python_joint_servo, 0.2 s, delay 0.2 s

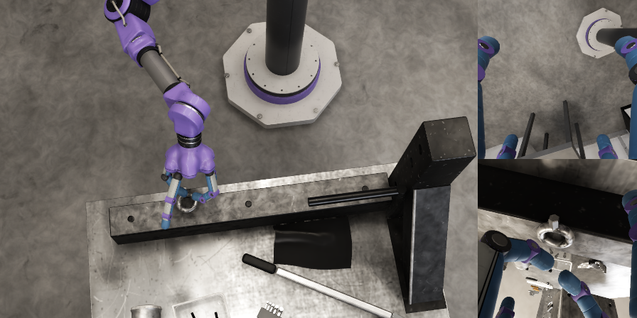R joints 12 61 96 67 -89 -2, 635 -666 152, 51 -32 -80, 76 60 25, 15, tips 0 -19 157, 118 0 176, 0 15 155, -118 0 176. L joints 24 142 125 -66 103 -102, 329 364 459, 0 0 -100, 0 -100 0, 195, tips 0 110 179, 110 0 179, 0 -110 179, -110 0 179. Camera 1147 -743 1872, -30 13 -94, 46 89 -2
right.servo_j([0.210, 1.073, 1.668, 1.164, -1.555, -0.041])
right.gripper.move(0.015)
right.move_thumb(0.000, -0.019, 0.157)
right.move_index(0.118, 0.000, 0.176)
right.move_middle(0.000, 0.015, 0.155)
right.move_ring(-0.118, 0.000, 0.176)
left.servo_j([0.423, 2.484, 2.181, -1.158, 1.804, -1.776])
left.gripper.move(0.195)
left.move_thumb(0.000, 0.110, 0.179)
left.move_index(0.110, 0.000, 0.179)
left.move_middle(0.000, -0.110, 0.179)
left.move_ring(-0.110, 0.000, 0.179)

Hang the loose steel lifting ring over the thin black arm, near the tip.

right.servo_j([0.176, 1.064, 1.682, 1.078, -1.572, -0.054])
right.gripper.move(0.019)
right.move_thumb(0.000, -0.022, 0.163)
right.move_index(0.146, 0.000, 0.157)
right.move_middle(0.000, 0.015, 0.163)
right.move_ring(-0.146, 0.000, 0.157)
left.servo_j([0.423, 2.484, 2.181, -1.157, 1.804, -1.776])
